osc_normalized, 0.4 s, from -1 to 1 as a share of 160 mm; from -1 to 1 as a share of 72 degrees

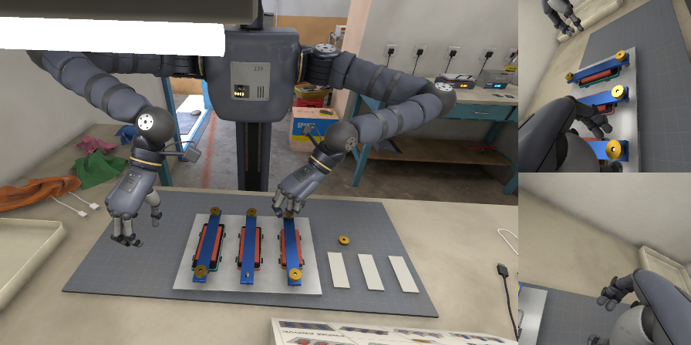R 573 -188 124, 1 0 -100, 92 -40 1, 38, tips 15 20 124, 23 73 125, 7 73 125, -10 40 66, -22 39 60. L 439 128 78, 0 -1 -100, -49 87 -1, 38, tips 16 -20 124, 23 -73 126, 6 -73 125, -10 -40 66, -21 -39 59. Base. Camera 899 58 533, -80 -2 -60, -4 100 2

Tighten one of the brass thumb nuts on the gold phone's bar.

[0.000, 0.000, 0.000, 0.000, 0.000, 0.000, 0.21, 0.000, 0.000, 0.000, 0.000, 0.000, 0.000, 0.000, 0.000, 0.000, 0.000, 0.000, 0.000, 0.000, 0.000, 0.000, -0.004, 0.007, -0.079, 0.000, 0.000, 0.000, 0.20, 0.000, 0.000, 0.000, 0.000, 0.000, 0.000, 0.000, 0.000, 0.000, 0.000, 0.000, 0.000, 0.000, 0.000, 0.000, 0.000, 0.000, 0.000]
